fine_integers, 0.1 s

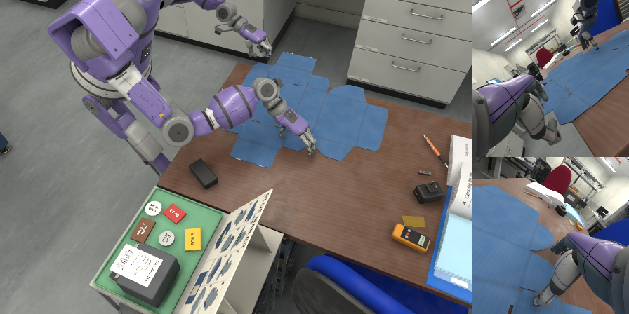R 556 36 760, 9 -1 -100, 99 -14 9, 96, tips 16 -10 122, 21 105 124, 4 107 126, -13 107 121. L 286 364 772, 39 -6 -92, -91 14 -39, 27, tips 16 -18 107, 16 -76 108, 6 -43 75, -10 -41 66. Base. Camera 768 -765 1771, -29 52 -80, 90 44 -4
55555,3569,75954,23228,20097,981,9600,1644,-987,12246,2081,10538,12431,399,10653,12572,-1258,10709,12117,28618,36390,77175,-18491,21604,-4400,2703,1636,-1783,10678,1634,-7647,10786,618,-4326,7469,-1008,-4056,6585,0,0,0

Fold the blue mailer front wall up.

55658,3489,75801,23185,20023,1036,9600,1708,-802,12298,2078,10551,12453,399,10671,12569,-1255,10726,12113,27425,35135,74583,-18518,21441,-4512,2674,1642,-1746,10703,1629,-7659,10789,619,-4327,7479,-1007,-4057,6577,10,16,3
